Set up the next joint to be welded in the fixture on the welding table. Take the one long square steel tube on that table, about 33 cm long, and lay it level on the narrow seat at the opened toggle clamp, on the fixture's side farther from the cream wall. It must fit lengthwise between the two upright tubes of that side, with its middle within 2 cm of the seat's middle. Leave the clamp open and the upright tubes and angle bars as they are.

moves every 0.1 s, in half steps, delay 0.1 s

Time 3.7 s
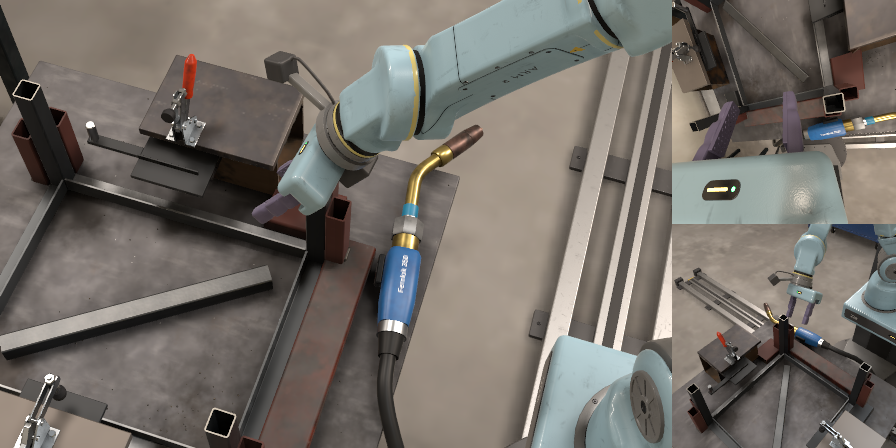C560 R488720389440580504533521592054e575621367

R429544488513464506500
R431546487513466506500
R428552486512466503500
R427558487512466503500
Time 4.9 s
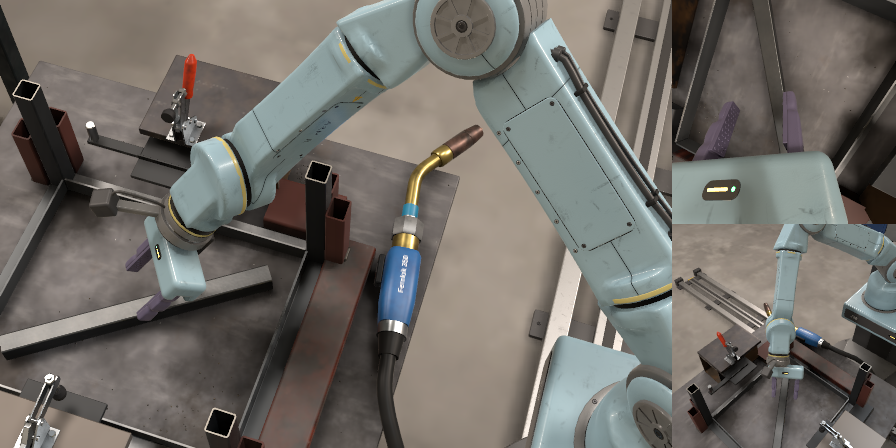C560 R445762382439577481470500595054e534663397

R494518499
R498506499
hold
hold
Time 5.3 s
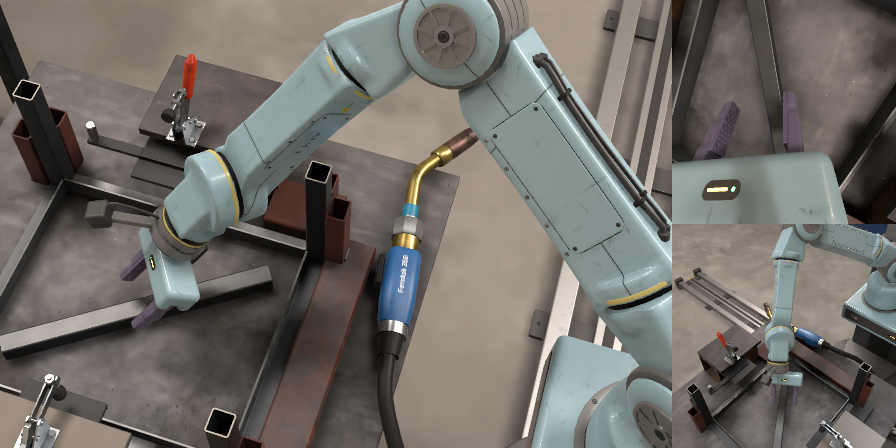C560 R443766382439577481470500595054e531668398

R500500500
R500508500
R498520499
R498528499
R497532497
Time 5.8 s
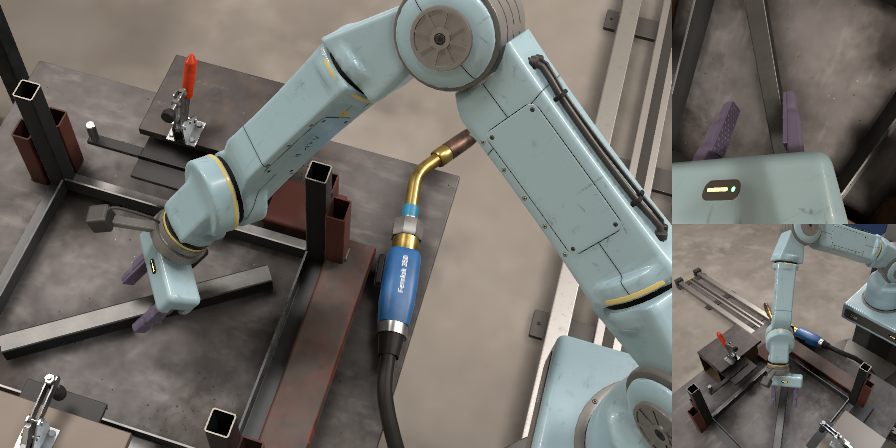C560 R443769381439577481470500595054e531670399

R499534493
R497530492499500497482
R499522493
R501512494500500500500
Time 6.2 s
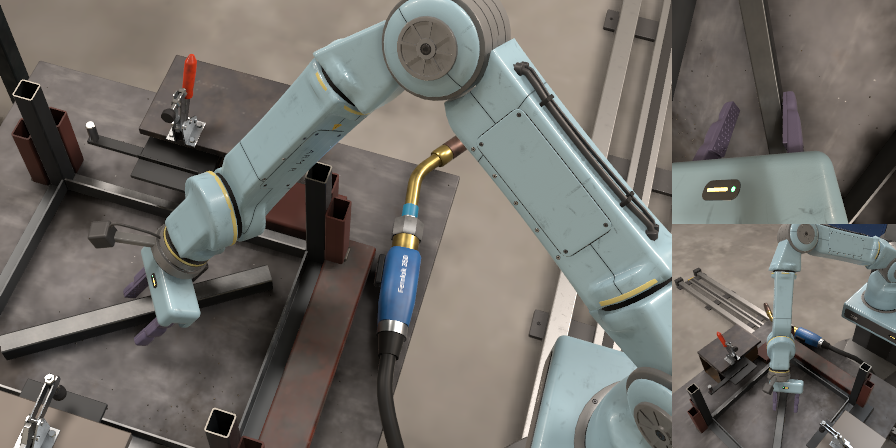C560 R442775380439577481470500595052e528675400

hold
hold
hold
R500502500500500500464
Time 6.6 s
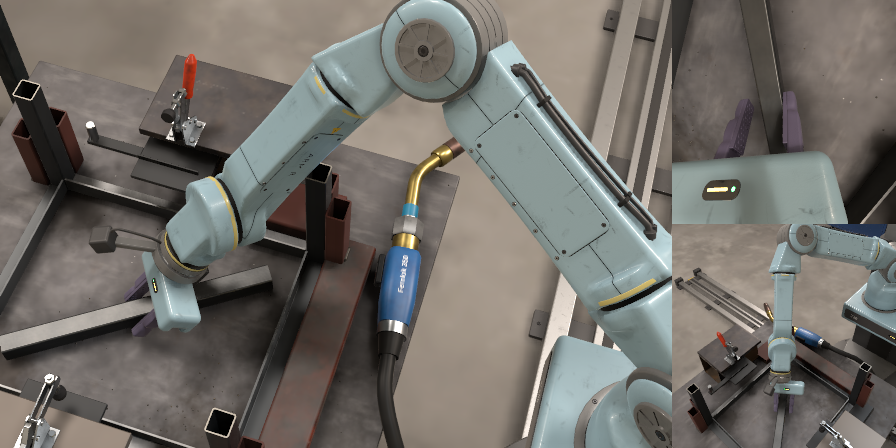C560 R443776379439577481470500595036e528677400

hold
R500500500
hold
hold
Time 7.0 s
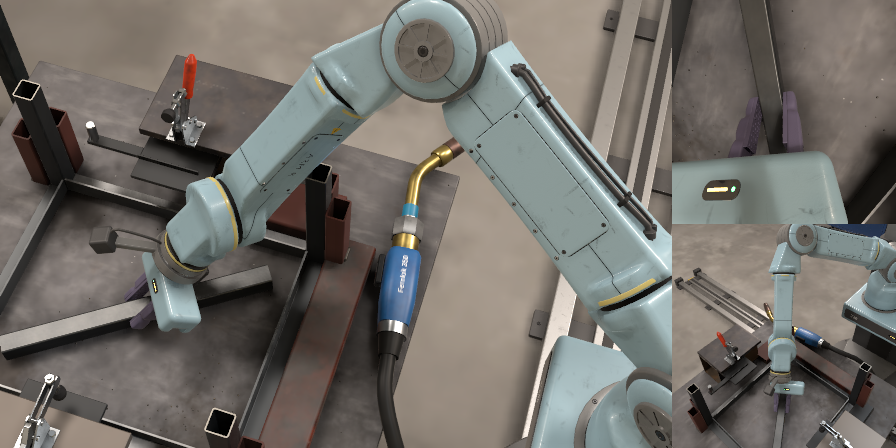C560 R443777379439577481470500595025e528677401

hold
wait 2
R500490500
R501478503
R502456505499504502500
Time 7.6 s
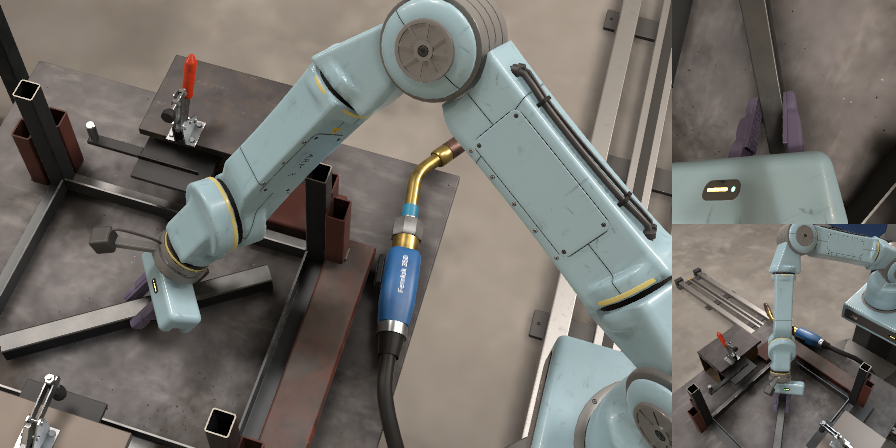C560 R443776379439577481470500595024e528676400

R505436509499512506500
R507424514500520511500
R510424522501526513500
R514430528501530513500e541458501
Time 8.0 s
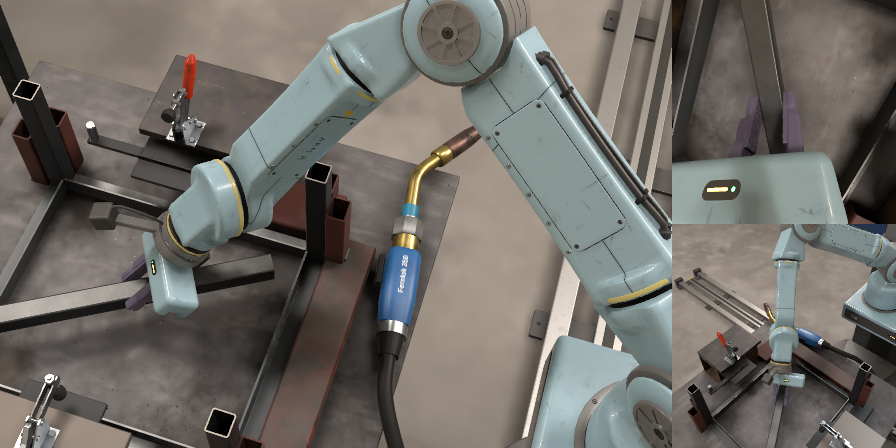C560 R443764381434574486478499598024e533668399

R515440531499530513500e539464502
R517446536498530514500e540474509
R520452544500530515500
R521460551502528514500
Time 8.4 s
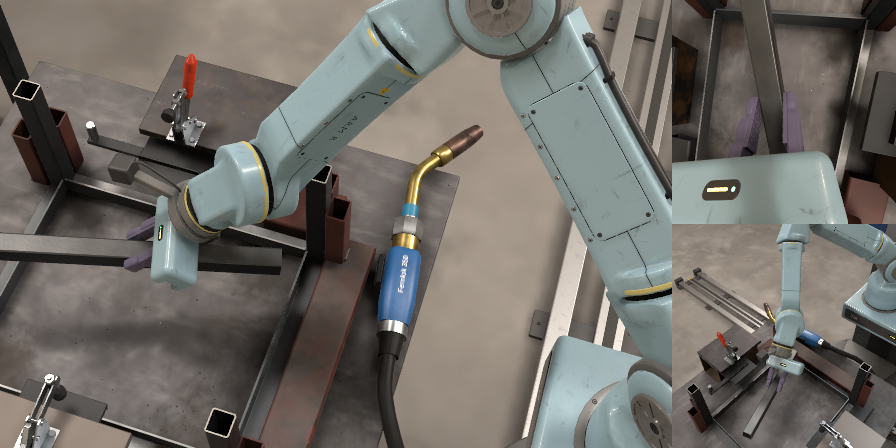C560 R447750388426567502502499600024e542660400

R521466555501528513500
R523474558499526513500
R525482557500522511500
R517490545501514507500
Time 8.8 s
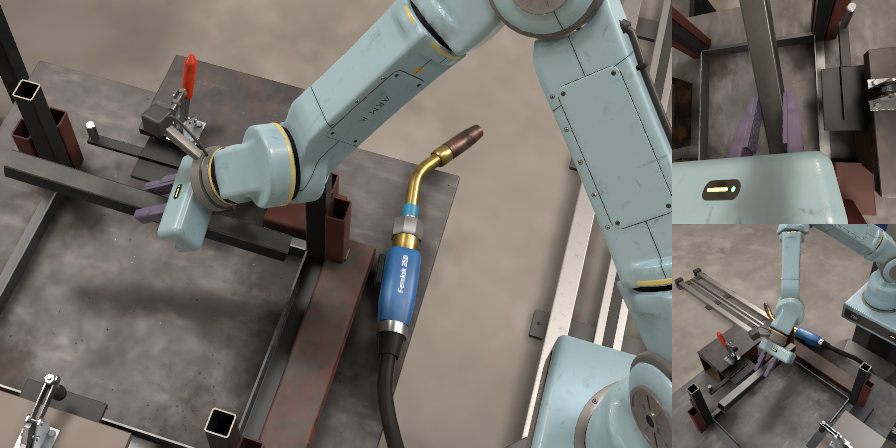C560 R451743400422559519523499597024e551658404

R511496529500508504500
R503498512
hold
R500498500
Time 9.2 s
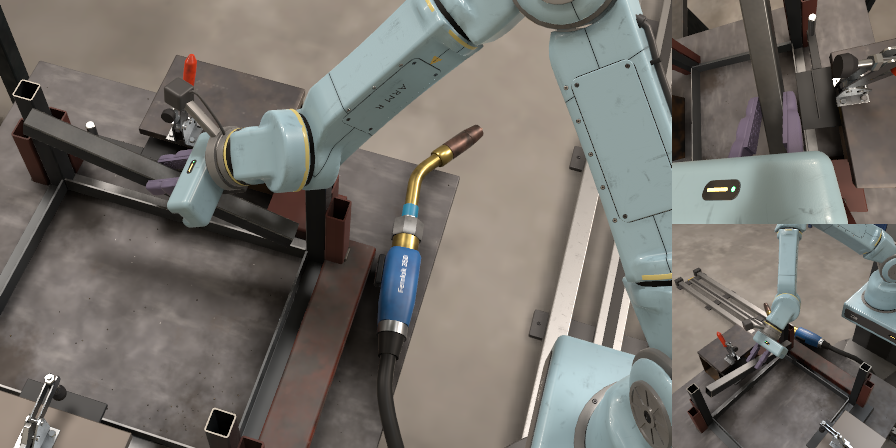C560 R454742407421556525530500595024e555660407

hold
hold
R500498504
R501498512502500501500
R505498519
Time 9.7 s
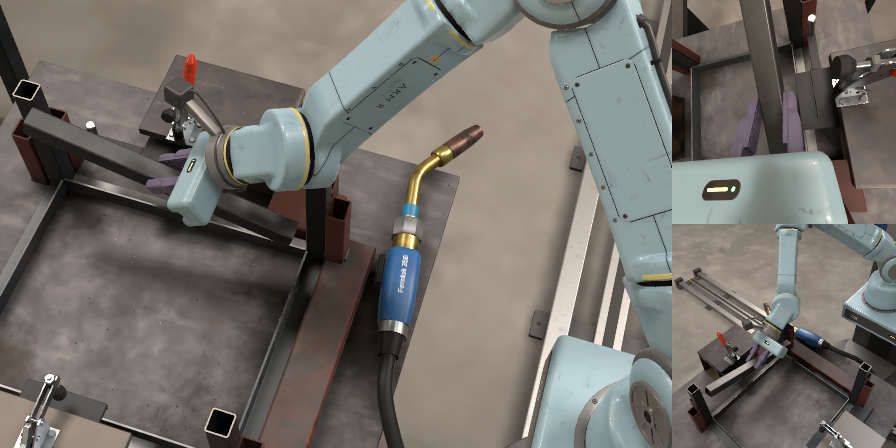C560 R454742407421556525530500595024e555660407

R508500526
R508502526499500497500
R507506523498500495500
R506514516496500489500
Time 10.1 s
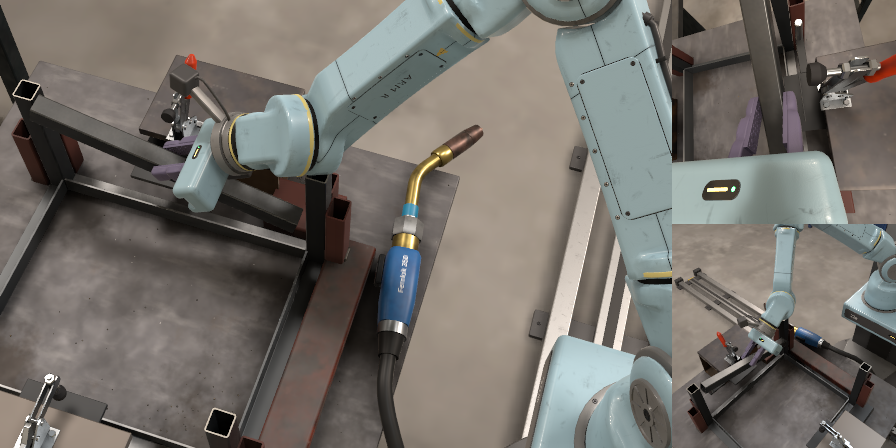C560 R455742413422557525530499595024e557660408

R504522511495500487500
R500524504496500485500
R501526503494500484500
R502526501495500482500
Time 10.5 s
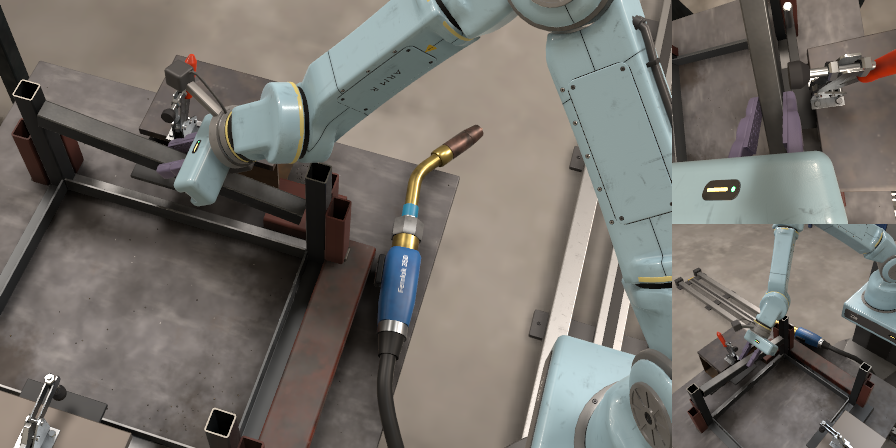C560 R456747415427565523530500595024e553658405

R499524502494500484500
R500520500495500487500
R501518503496502489500
R499512502499502493500
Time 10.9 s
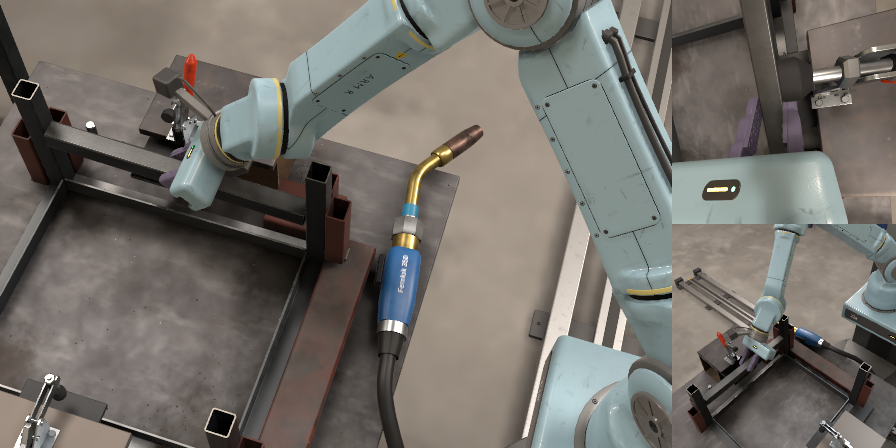C560 R456753416436574520530500596024e545655398

R500510500500500496500
hold
hold
R500504500500500500515
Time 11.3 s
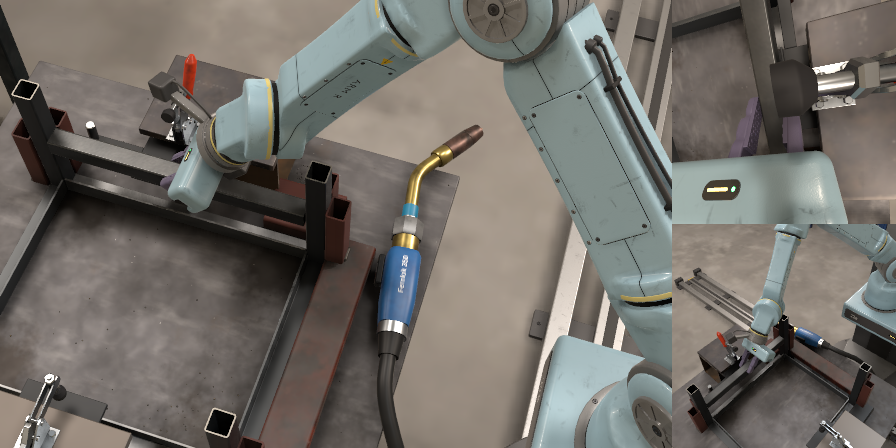C560 R456755416439577520530499595024e541655396

hold
hold
hold
R502498501500500500532
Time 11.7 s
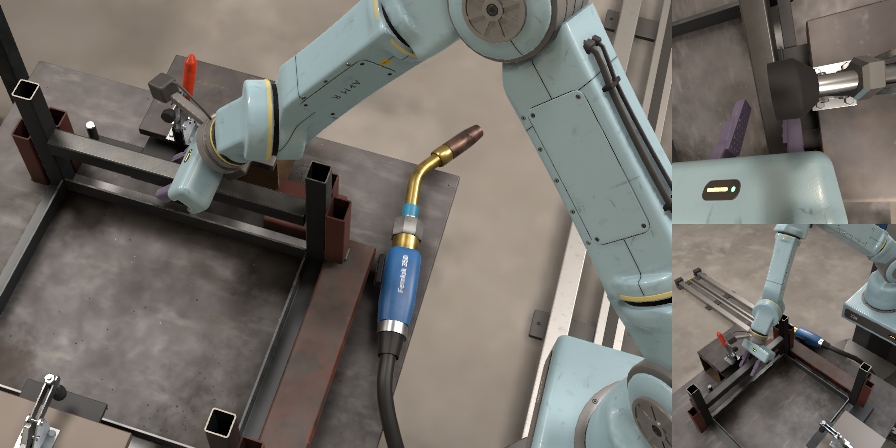C560 R456755416439577520530500595040e541655396

R507486499
R512472497
R523450493
R533434490
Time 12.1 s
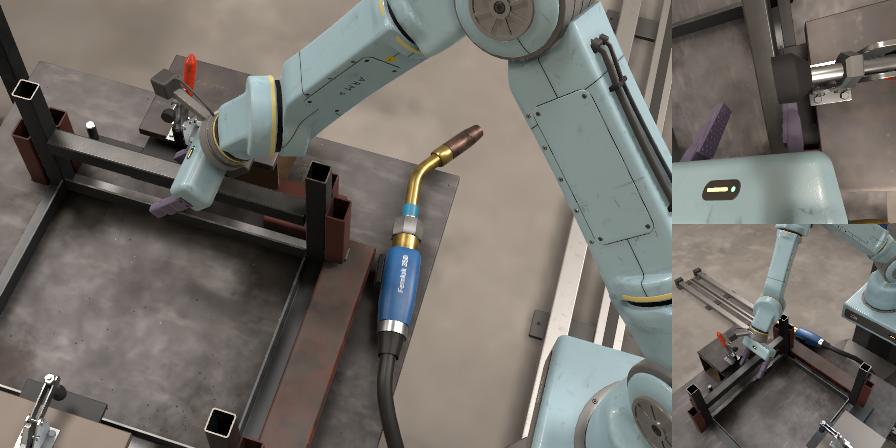C560 R457752415439577520530500595071e543652395

R539422482
R536422479
R530422476
R526428476
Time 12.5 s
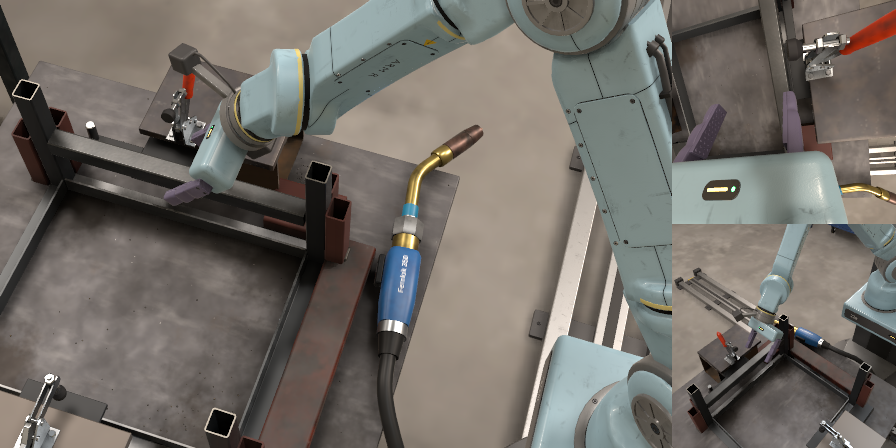C560 R465736412439577520530500595072e551639385

R518448479
R510466487
R504484495
hold
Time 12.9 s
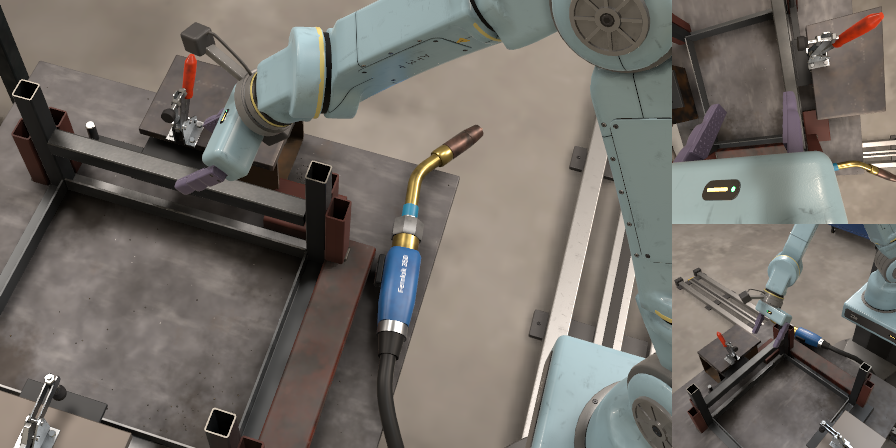C560 R469724408439577520530500595072e556629373

hold
hold
hold
hold
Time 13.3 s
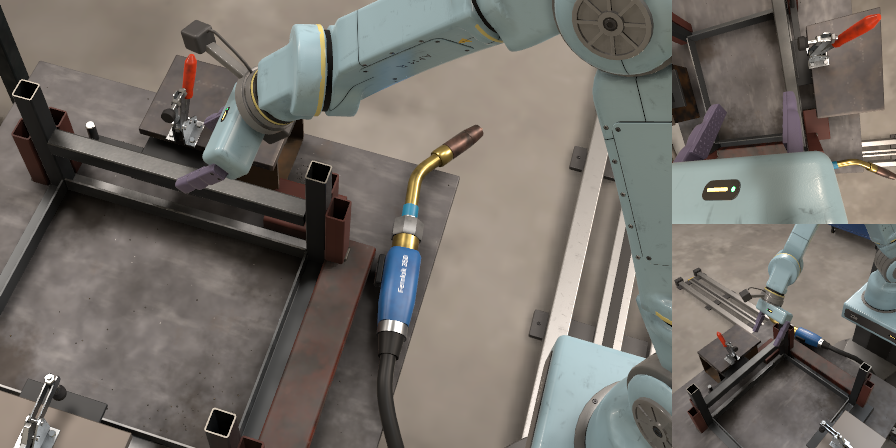C560 R469723408439577520530500595072e556629373

hold
hold
hold
hold
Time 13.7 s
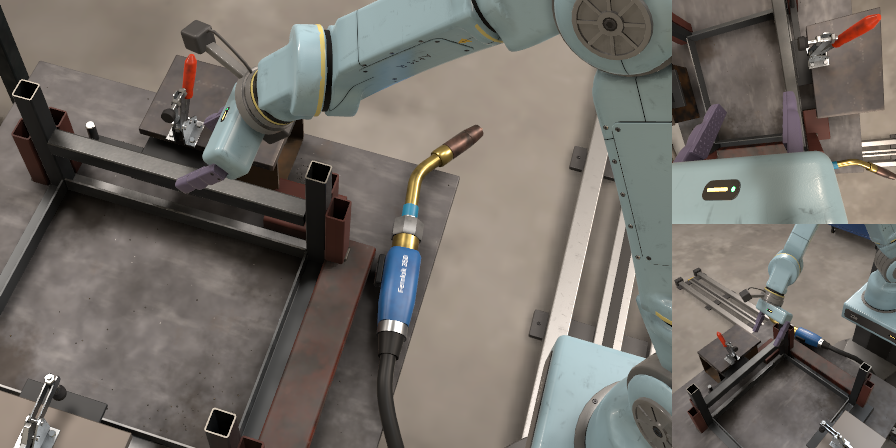C560 R469723408439577520530500595072e556629373

done
